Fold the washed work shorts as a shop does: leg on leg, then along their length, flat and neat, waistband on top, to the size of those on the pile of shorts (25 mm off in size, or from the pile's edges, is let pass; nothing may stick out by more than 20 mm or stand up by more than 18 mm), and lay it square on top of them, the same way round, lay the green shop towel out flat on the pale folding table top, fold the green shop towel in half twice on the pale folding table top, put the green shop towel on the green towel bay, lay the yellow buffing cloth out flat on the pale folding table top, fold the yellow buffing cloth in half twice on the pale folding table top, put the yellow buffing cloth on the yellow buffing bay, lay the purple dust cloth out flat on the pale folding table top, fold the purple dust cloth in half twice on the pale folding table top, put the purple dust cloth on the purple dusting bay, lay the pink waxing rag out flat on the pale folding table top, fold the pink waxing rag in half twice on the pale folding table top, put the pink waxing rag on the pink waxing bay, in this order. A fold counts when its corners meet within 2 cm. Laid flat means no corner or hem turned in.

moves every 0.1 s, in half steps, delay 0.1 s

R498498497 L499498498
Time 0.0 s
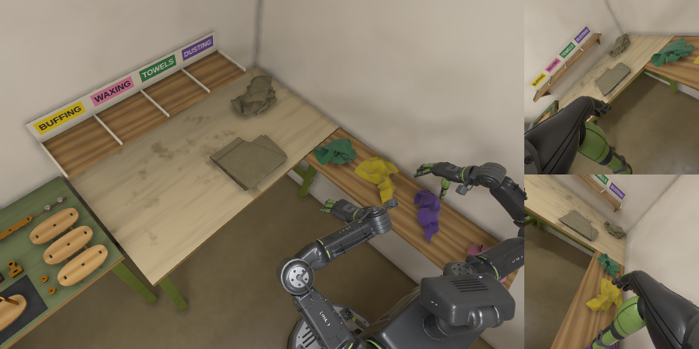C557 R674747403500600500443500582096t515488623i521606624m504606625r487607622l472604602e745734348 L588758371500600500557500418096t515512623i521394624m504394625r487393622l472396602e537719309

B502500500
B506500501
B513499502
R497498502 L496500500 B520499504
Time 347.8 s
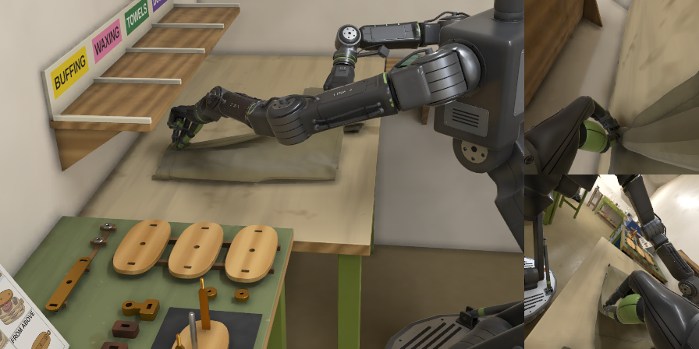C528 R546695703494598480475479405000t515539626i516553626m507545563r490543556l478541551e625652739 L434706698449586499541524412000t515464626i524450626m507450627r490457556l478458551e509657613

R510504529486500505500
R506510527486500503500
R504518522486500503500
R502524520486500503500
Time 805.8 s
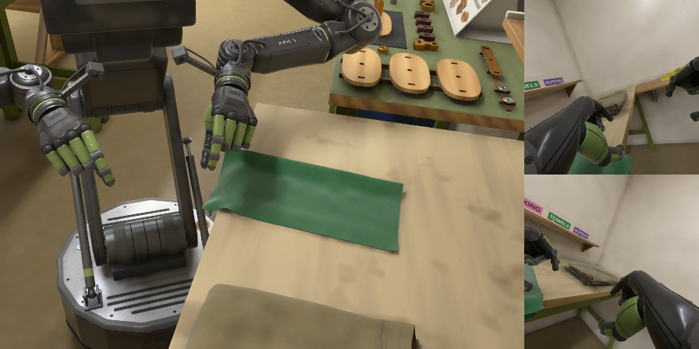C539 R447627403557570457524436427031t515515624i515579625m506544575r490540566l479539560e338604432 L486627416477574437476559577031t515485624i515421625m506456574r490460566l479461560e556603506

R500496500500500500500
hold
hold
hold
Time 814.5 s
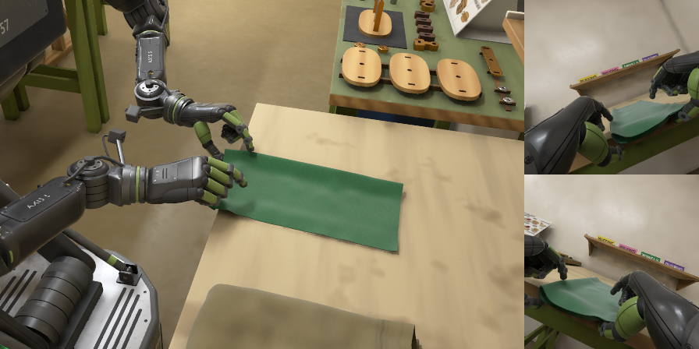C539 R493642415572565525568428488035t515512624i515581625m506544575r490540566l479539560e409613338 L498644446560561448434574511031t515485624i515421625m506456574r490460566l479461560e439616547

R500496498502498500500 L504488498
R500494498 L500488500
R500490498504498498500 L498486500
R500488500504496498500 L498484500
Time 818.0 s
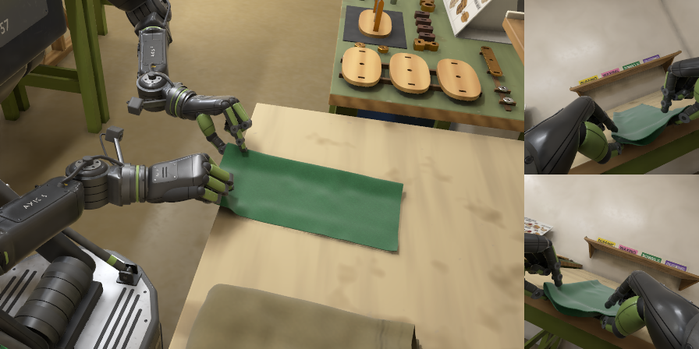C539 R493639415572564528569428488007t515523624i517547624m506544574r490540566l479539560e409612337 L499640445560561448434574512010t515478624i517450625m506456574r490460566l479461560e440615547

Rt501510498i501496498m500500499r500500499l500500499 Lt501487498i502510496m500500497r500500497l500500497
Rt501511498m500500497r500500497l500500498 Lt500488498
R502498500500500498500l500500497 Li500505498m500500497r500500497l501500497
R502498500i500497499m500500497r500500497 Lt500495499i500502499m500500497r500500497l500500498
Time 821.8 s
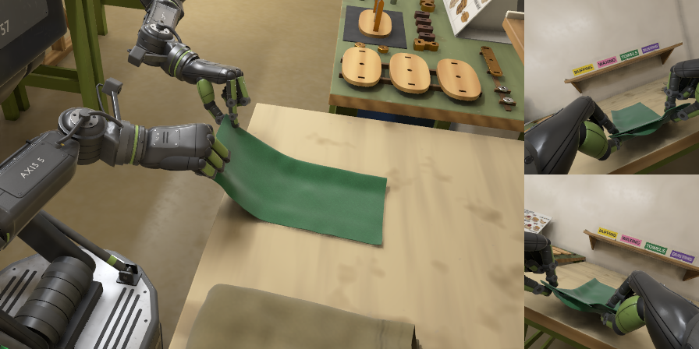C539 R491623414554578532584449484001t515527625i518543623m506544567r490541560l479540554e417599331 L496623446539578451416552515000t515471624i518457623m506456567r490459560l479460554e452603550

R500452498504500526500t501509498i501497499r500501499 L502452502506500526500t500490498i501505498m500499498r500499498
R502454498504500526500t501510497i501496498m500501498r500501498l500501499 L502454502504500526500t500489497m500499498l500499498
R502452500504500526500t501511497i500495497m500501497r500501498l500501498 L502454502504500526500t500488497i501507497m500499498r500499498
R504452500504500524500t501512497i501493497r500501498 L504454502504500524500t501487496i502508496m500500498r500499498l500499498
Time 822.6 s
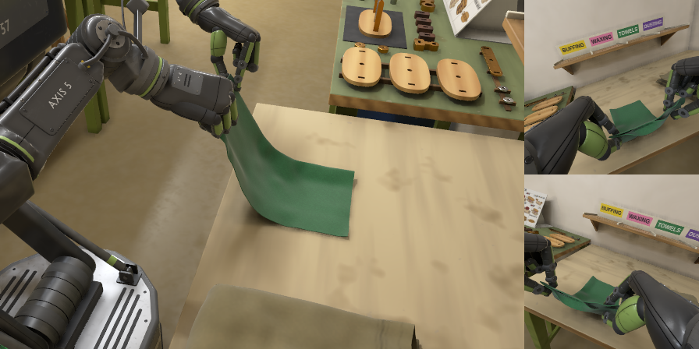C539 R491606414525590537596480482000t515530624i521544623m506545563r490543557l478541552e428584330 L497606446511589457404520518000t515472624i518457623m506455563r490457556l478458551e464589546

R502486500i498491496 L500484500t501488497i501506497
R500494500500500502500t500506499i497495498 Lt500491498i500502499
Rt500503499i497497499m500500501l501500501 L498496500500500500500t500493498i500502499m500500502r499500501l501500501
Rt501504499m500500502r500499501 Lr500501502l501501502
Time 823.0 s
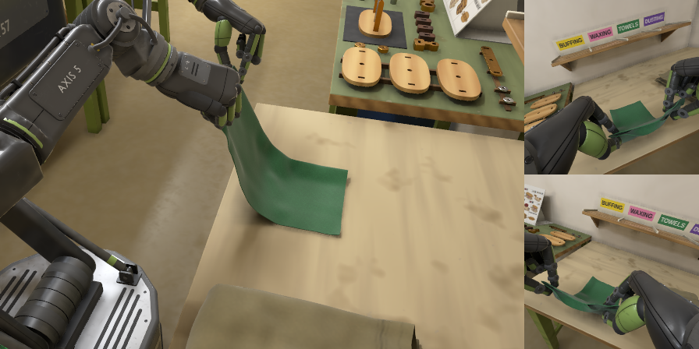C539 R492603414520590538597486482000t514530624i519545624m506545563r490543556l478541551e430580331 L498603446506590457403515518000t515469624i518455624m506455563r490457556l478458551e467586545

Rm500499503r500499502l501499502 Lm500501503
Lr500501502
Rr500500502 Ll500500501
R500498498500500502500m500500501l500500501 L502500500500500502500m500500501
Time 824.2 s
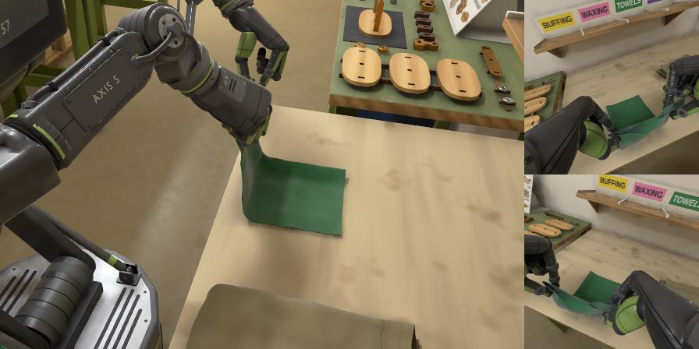C539 R501607410503591541598505483000t514529624i518544623m506544567r490542559l479541554e432579332 L506607441489591461402495518000t515469624i518455624m506456567r490458559l479459554e472585537

R531522490503500516500 L537522488503500514500
R531524490503500516500 L535522488503500514500
R531526490503500514500 L533524490503500516500
R531526490503502514500 L533524492503500516500
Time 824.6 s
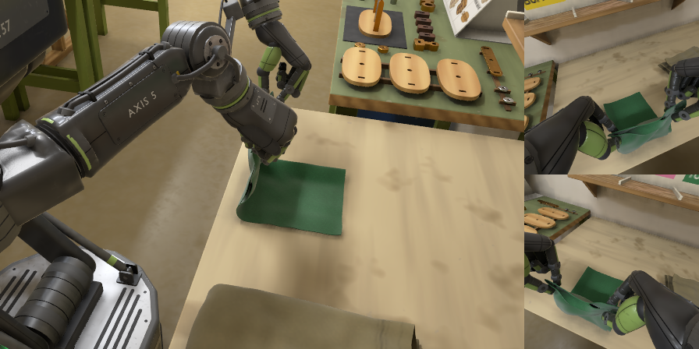C539 R509613407490590543597519483000t514529624i518544623m506544567r490542559l479541554e437580336 L515613438476590463403481518000t515469624i518455624m506456567r490458559l479459554e475586529

R531526492503502514500 L533524492503500514500
R528524494501500514500 L530526494503500512500
R526524494501500512500e522498524 L528528496501500512500
R526526494501500512500 L526530494501498512500
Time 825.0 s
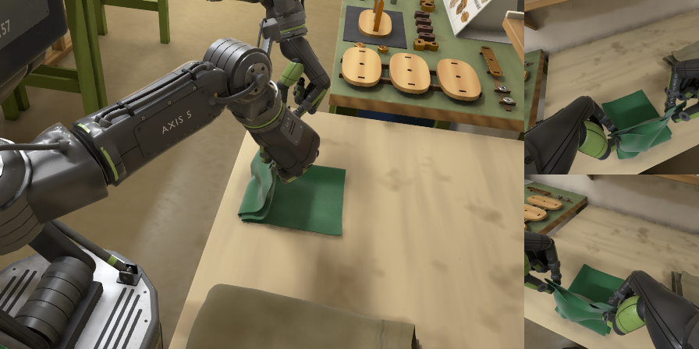C539 R515618406481587545594529483000t514529624i518544623m506544567r490542559l479541554e440581340 L521618437467588465406471517000t515469624i518455624m506456567r490458559l479459554e477586524

R527528492501500510500 L527530492501498510500
R526530494501500510500 L527530492503500510500
R524530496501500510500 L526530494503500510500
R520528497501500510500 L522526496501500510500
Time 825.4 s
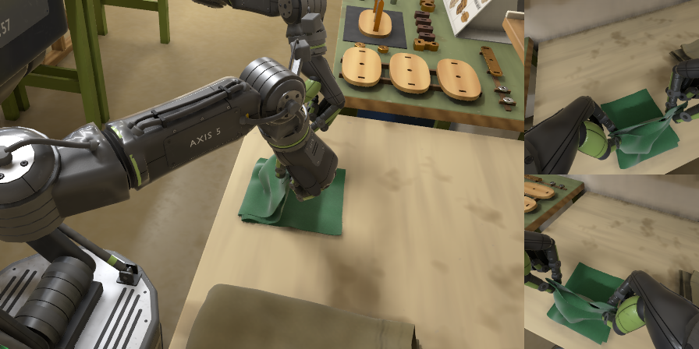C539 R521625404474585546591537484000t514529624i518544623m506544567r490542559l479541554e445582345 L527625435459585466409462516000t515469624i518455624m506456567r490458559l479459554e478587517

R516524497501502510500 L518522497501500508500
R514520499501502508500 L516520495501500508500
R512518497502500506500 L512518497502500506500
R508518497500500504500 L510518497502500504500
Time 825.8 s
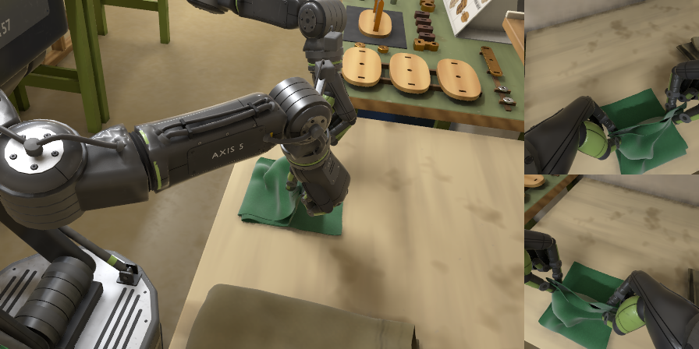C539 R525630403467582547588544484000t514529624i518544623m506544567r490542559l479541554e449583351 L532631434452582468412455516000t515469624i518454624m506456567r490458559l479459554e480587509

R506518498500500504500 L510518499502498504500
R508518501500500504500 L510516501
R508514501502500504500 L508514501500500502500
R506510500 L506512500500500504500
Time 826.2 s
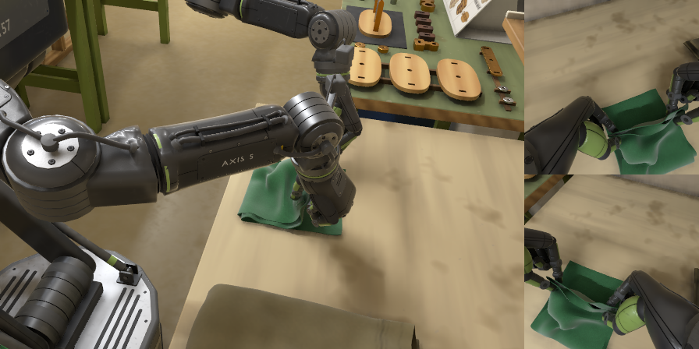C539 R527635403464580548586548485000t514529624i518544623m506544567r490542559l479541554e451584356 L534635433450580468414452515000t515469624i518454624m506456567r490458559l479459554e480587504

R502508500500500502500 L504508500
L502502500
R498500500
L498498502
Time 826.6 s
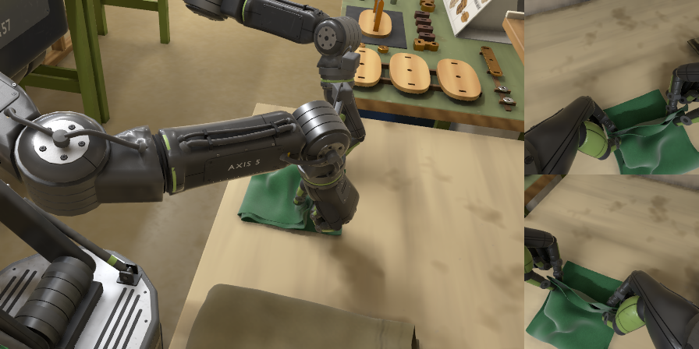C539 R528637403462579548586550485000t514529624i518544623m506544567r490542559l479541554e452585357 L536637433448579468415450515000t515469624i518454624m506456567r490458559l479459554e480587502

hold
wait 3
L496498502500500502500
hold
L496496502
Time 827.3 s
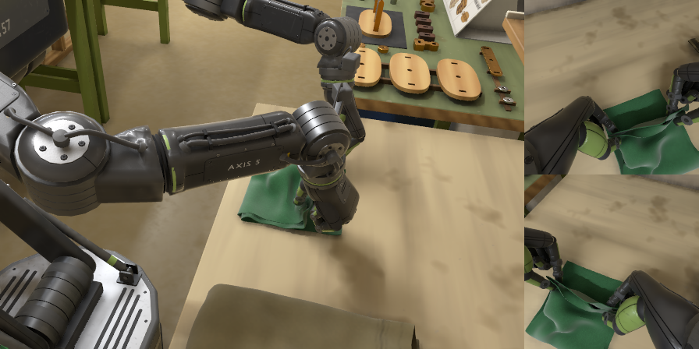C539 R528637403463579548586549485000t514529624i518544623m506544567r490542559l479541554e452585357 L535637433448579468415450515000t515469624i518455624m506456567r490458559l479459554e480587502

R496498500500500502500
hold
hold
R500498500500500498500 L500500502500500498500
R502500500 L502500500
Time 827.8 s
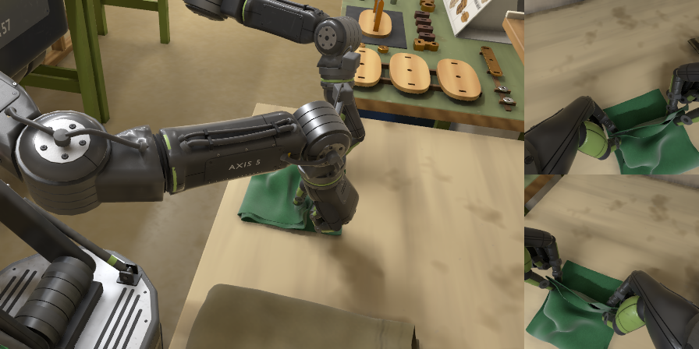C539 R528637403462579548585550485000t514529624i518544623m506544567r490542559l479541554e452585358 L535637433448579468415450515000t515469624i518455624m506456567r490458559l479459554e480587502

R502502498500502498500 L504502500500500498500
R502502498500502498500 L506500500500502496500
R502502498498500496500 L506500500
R500502498 L506498500498500496500
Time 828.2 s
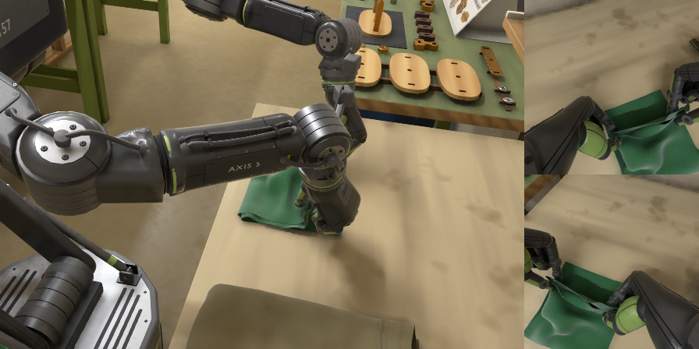C539 R529638402463579549586549484000t514529624i518544623m506544567r490542559l479541554e452585358 L537638433449580468414451516000t515469624i518455624m506456567r490458559l479459554e480587501

R500502498 L504500500
R500500498500500498500 L502500500500500498500
Rt501506499i500497499 Lt501493499i501505498
R498498500t502508498i501496498m500500499r500500499 Lt501495499i501504499m500500499
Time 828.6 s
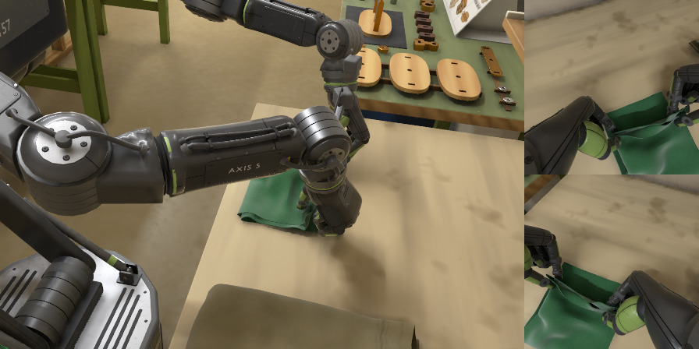C539 R530639402465580548587547484000t514529624i518544623m506544567r490542559l479541554e452585358 L538639433450581468413453516000t515469624i518455624m506456567r490458559l479459554e480587500

Rt501506499i500497499l500500499 L498498502t501494499
Ri500497499 Lt500495499
Lm500500501
Rm500500501l500500501
Ri501497499r500500501
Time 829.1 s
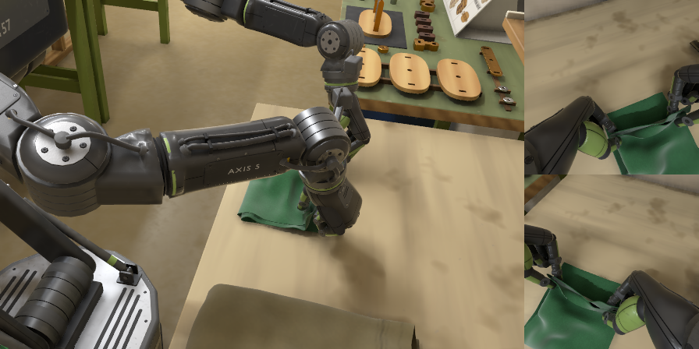C539 R530639402465580548587547484000t514529624i518545623m506544566r490542559l478541553e452585358 L538639433450581468413453516000t515470625i518455624m506456566r490458559l479459554e480587500

R496496500500500498500t501503499i499504501m500500503r500500502 L498496502498500498500t500496499i499496501m500500502r500500502l500500502
R496496500498500494500t501500500i498515502m500500505r500499505l500500503 L498496502498500494500t500500499i498485503m500500505r500499503l500500503
R498496502499500492500t501498500i497520502m500500506r499500504l501499505 L498498502499500492500t500503500i497480502m500500506r500500504l500502505
R498494502499500492500i498519501m500500505 L496498502499500492500i497477502m500500505r500500503l501502503
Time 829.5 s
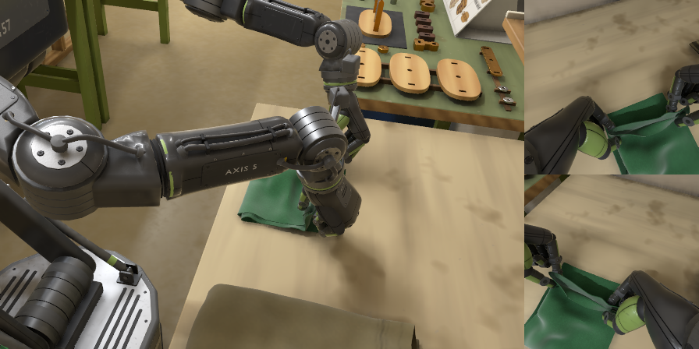C539 R530639402468582547588544484006t515529624i516556625m506544571r490541563l478540557e451586356 L538639433453582468412456516005t515470624i516445627m506456571r490458562l478460557e480588502

R500494502499500490500i499510500m500500502r500500502 L498498504499498490500i498487499l501501503
R500496500497500488500m500500501 L500496504497498490500i500496499r500500502e499502520
R500496500497500486500l500500501 L502496502497500488500i500501499r500501501l500500501
R504496500497500486500r500499501 L504496500497500484500r500501501
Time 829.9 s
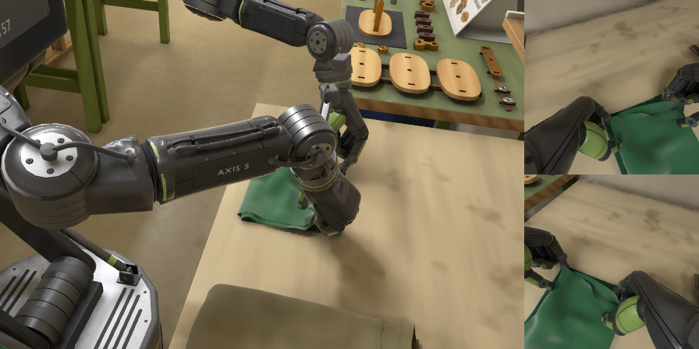C539 R530638402475585546592536483012t515527624i515566625m506544574r490541565l479539559e449587353 L539638433460585466408464516013t515473625i515433625m507456574r490459565l479461560e479589507

R510496499497500484500e497498492 L508498501497500484500r500501501
R514496497497500482500r500499501 L514500501495500484500
R520496495497502482500 L518498499495500482500
R520500495497500484500 L520494499497500482500
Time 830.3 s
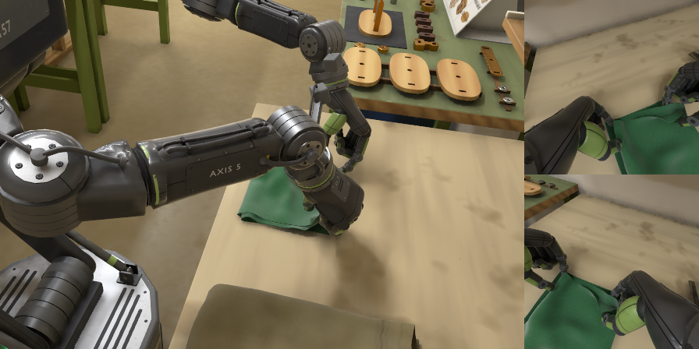C539 R534638401486589544596524482013t515527624i515566625m506544574r490540566l479540560e447587351 L543639433471589463404476517013t515473625i515434625m507456574r490460566l479461560e478591510

R522500494497500484500 L518496499497500484500
R522498494497500486500 L518498497497500486500
R524498494499500488500 L522496497497500488500
R526496496499500488500 L524494496499500488500
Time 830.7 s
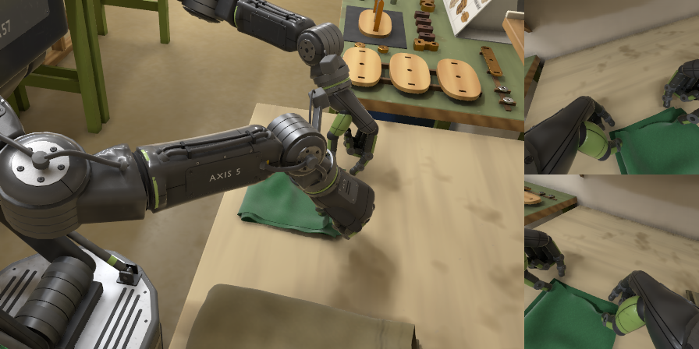C539 R539638400494591542597515482013t515527624i515566625m506544574r490540566l479540560e447588352 L547639433480590462403486518013t515473625i515434625m507456574r490460566l479461560e478592510

R522496496499500488500 L520494497499500490500
R517490491497500488500 L516490501499500488500
R509476483493502483500 L513476515499500482500
R502460474492502477500 L508460527500500476500
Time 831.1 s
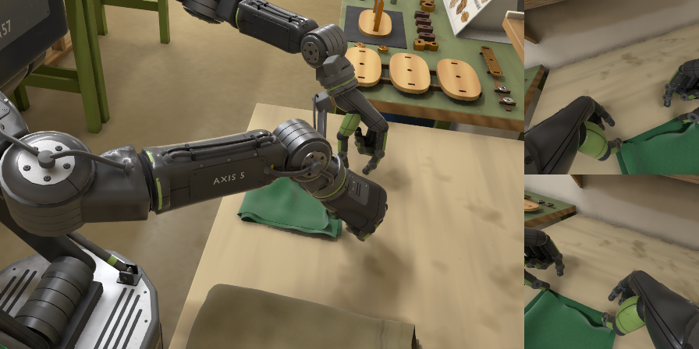C539 R544637398502591540598506482013t515527624i515566625m506544574r490540566l479540560e448588353 L552637432488591461402495518013t515473625i515434625m507456574r490460566l479461560e478591509

R494450472492500477500 L506450534500498476500
R488448471491500481500 L500448534501500480500e497486544
R480448475493500487500 L490448533501500486500
R471450480495500492500 L480450535501500490500
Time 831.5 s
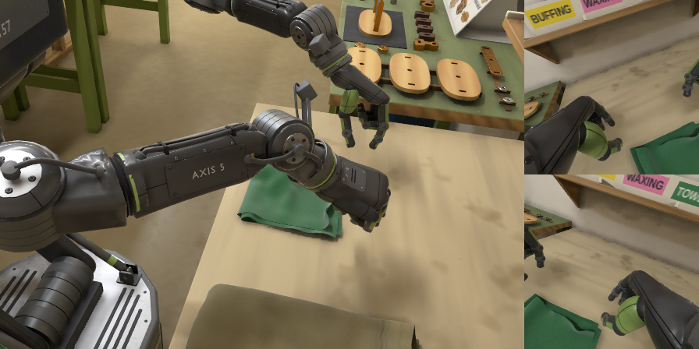C539 R544627391516593534598489482013t515527624i515566625m506544574r490540566l479540560e443587346 L554627439503592462402510518013t515473625i515434625m507456574r490460566l479461560e477590518

R463454483497500492500e473482462 L466454532503500492500
R457458485496500494500 L458460527503500492500
R459466491496500496500 L463468520500500494500
R466474498498500496500 L473476514500500496500
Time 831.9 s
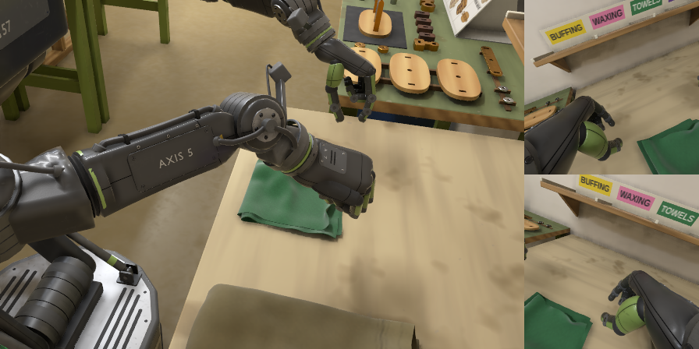C539 R536618388522593531597484482013t515527624i515566625m506544574r490540566l479540560e437583337 L547618446509592463403517517013t515473625i515434625m507456574r490460566l479461560e474588529

R482488501 L485486507
R494496500
hold
hold
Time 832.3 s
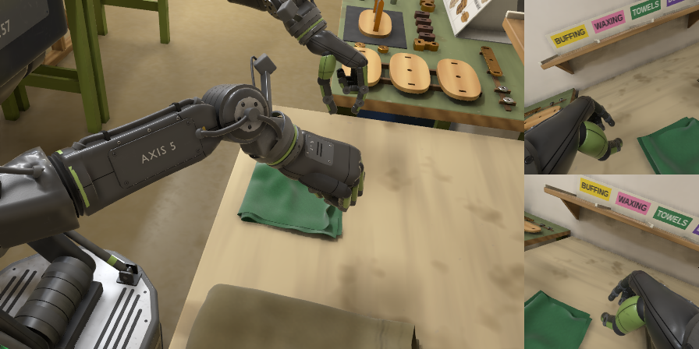C539 R533616387523592531597482482013t515527624i515566625m506544574r490540566l479540560e434582334 L545616447510592463403518517013t515473625i515434625m507456574r490460566l479461560e473588532

hold
hold
hold
R498496502
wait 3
Lt506497500i500496501m500500502
Lt530484496i499472500m499500516r500501508l500500502
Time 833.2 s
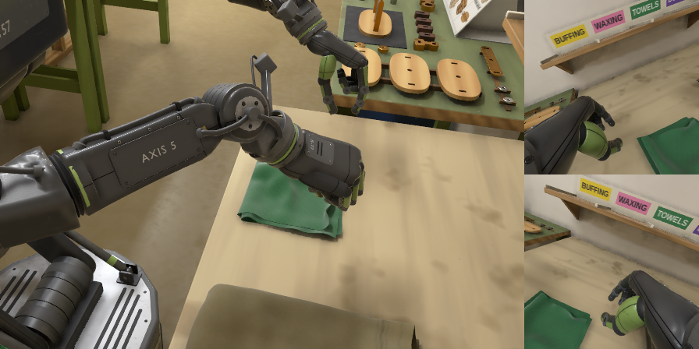C539 R533616387523592531597482482013t515527624i515566625m506544574r490540566l479540560e434582334 L545616447510592463403518518013t515473625i515434625m507456574r490460566l479461560e473588532

Lt547465484i503447490m497469546r498488538l499499517
Lt543449467i508436475m495416541r494444553l491474541
Lt516443457i510456477m499397509r493401524l481431533
Lt491454463i508480486m501427484r495411492l480420505
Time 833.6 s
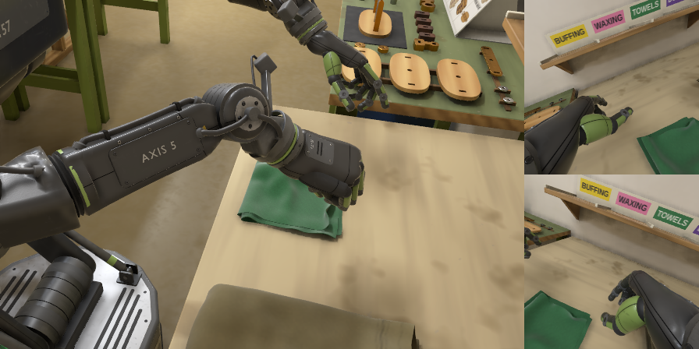C539 R533616387523592531597482482013t515527624i515566625m506544574r490540566l479540560e434582334 L545616447510592463403518518030t568431602i520372611m502400627r486427618l476449594e473588532

Lt489476480i505491492l487446485
Lt492491493i502494494m501490491l499484489
Lt496498500m500495494r500495495l502495494
R490496499498500498500 L488506495502500498500l501496496
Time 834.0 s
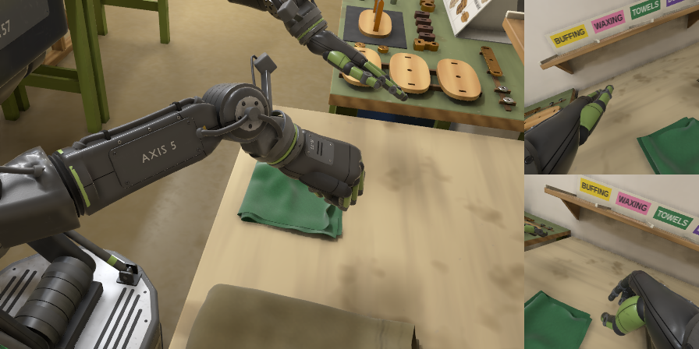C539 R533616388523592531597482482013t515527624i515566625m506544574r490540566l479540560e434582334 L545616447510592463403518518029t559397574i526357598m504348604r483357600l459382590e473588532

R478494499498498496500 L477520486504498494500i500500499
R464494496496498494500 L462536475507498488500l500499499
R452494493497498492500 L450548469509498485500i500501500
R445492490495498490500 L444556464509496481500i500501500e487542481
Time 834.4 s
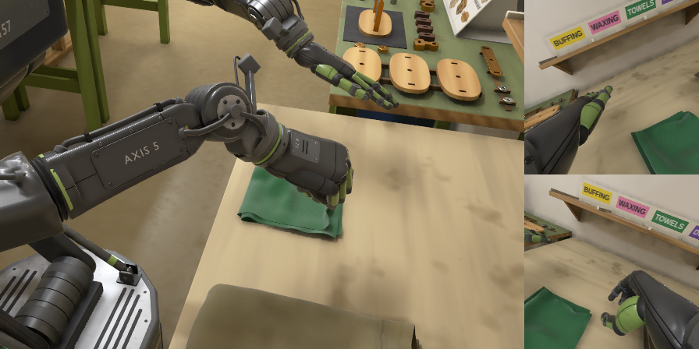C539 R528615387526592529596478483013t515527624i515566625m506544574r490540566l479540560e431583332 L539622443516593467404523517028t556396575i526359601m504347602r483355597l460377585e472591532

R441492488495496490500 L443558460511496479500i501497496
R441494488493496487500 L441558458514496477500i501495494
R443498488493496487500 L445556460514496477500
R443498488495496488500 L450552465512496477500
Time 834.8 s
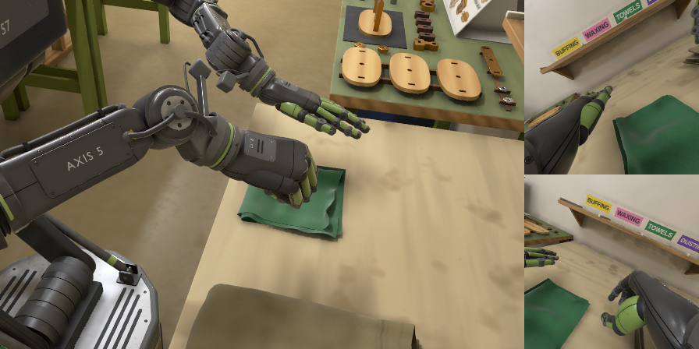C539 R516614384533591526594469487013t515527624i515566625m506544574r490540566l479540560e420583325 L528635435532592476408536517028t556396575i526360601m504347602r483355597l460377585e469601527

R445496486495498488500 L458546473512496477500
R449496487495498488500 L469540482513496479500i500501500
R451498489495496490500 L481534491513496479500
R453498489495496492500e451482483 L490530495509498485500i500497496e491516483
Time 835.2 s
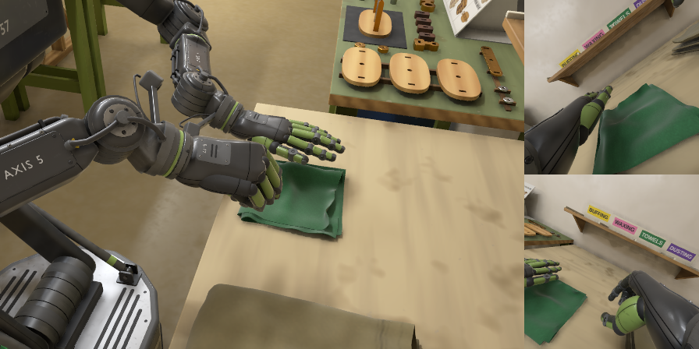C539 R505613381541588523591460490013t515527624i515566625m506544574r490540566l479540560e407583320 L520644430547587485415549518028t556396575i526361602m504347602r483355597l460377585e464612519

R455498489496498494500 L494528498
R455498487498500496500 L498524502500500498500
R453498485500500496500 L500524502
R453496483500500496500 L502522502
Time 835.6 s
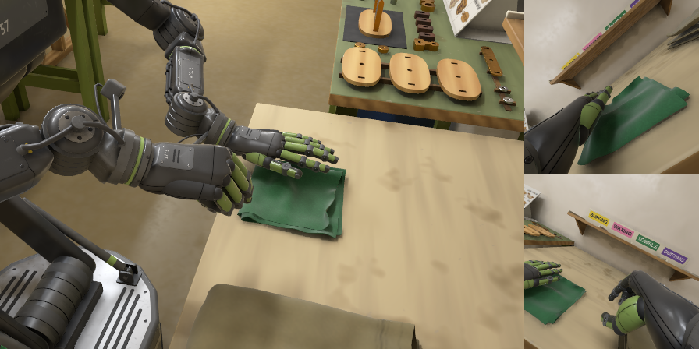C539 R494613377545586521589455492013t515527624i515566625m506544574r490540566l479540560e394578316 L520651429552585488418553519028t556396575i526359601m504347602r483355597l460377585e461615516

R455498483500500496500 L504520500
R459498483500500496500 L504518498
R461498481500500496500 L506514498
R465498482498500496500 L506510498
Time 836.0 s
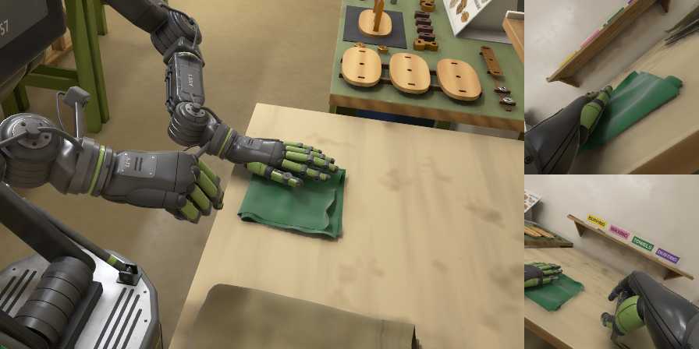C539 R486613373548585521588453492013t515527624i515566625m506544574r490540566l479540560e386573315 L521655429552585488418553519028t556396575i526359601m504347602r483355597l460377585e461616515

R469500484498500496500 L508506501
R475500488 L508502501
R481500491500500498500 L506498500
R488498495 L502498500
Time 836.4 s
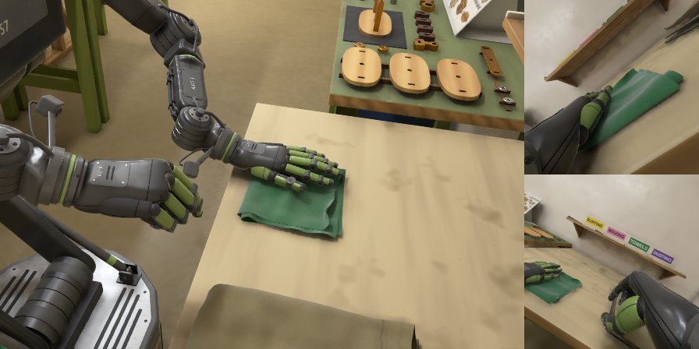C539 R480613369550584521586450492013t515527624i515566625m506544574r490540566l479540560e378567314 L523657428552585488418553519028t556396575i526359601m504347602r483355597l460377585e461617514

L500498500
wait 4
R500498502
hold
hold
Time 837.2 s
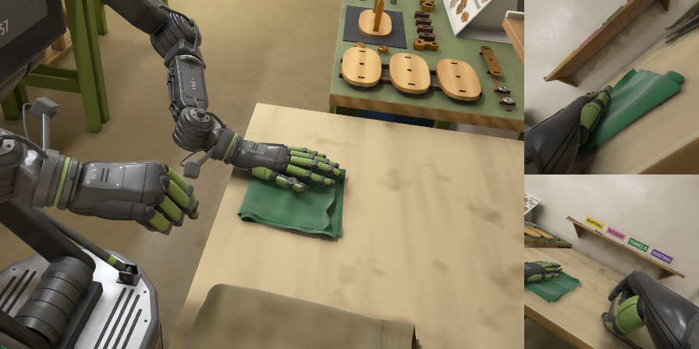C539 R479614369550584521586450492013t515527624i515566625m506544574r490540566l479540560e377565314 L523657428552585488418553519028t556396575i526359601m504347602r483355597l460377585e461617513

hold
L500500502
L500506502
L500510502
L498510502
L498510502
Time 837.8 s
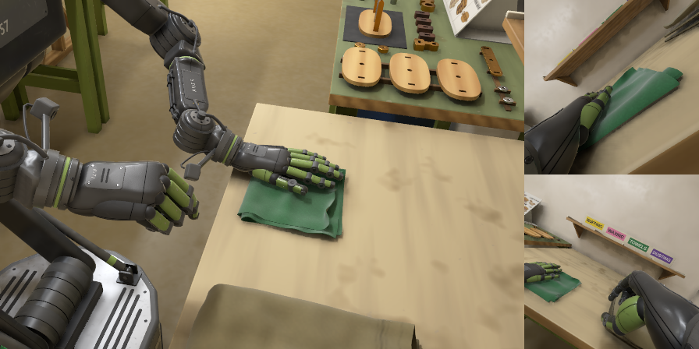C539 R479614369550584521586450492013t515527624i515566625m506544574r490540566l479540560e377565314 L523658428552585488418553519028t556396575i526359601m504347602r483355597l460377585e460617513

L500510502
L500512502
hold
Lt499500499i500501500
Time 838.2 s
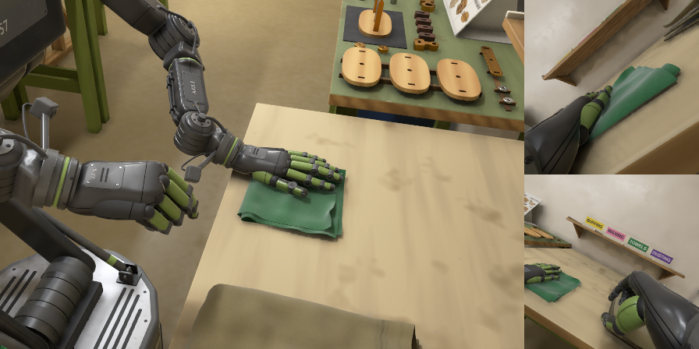C539 R479613369550584521586450492013t515527624i515566625m506544574r490540566l479540560e377565314 L523659428552585488417553519028t556396575i526359601m504347602r483355597l460377585e460617513

Li501497496
R502498502 L500512502
Lt501500500i501495494
Lt500499500
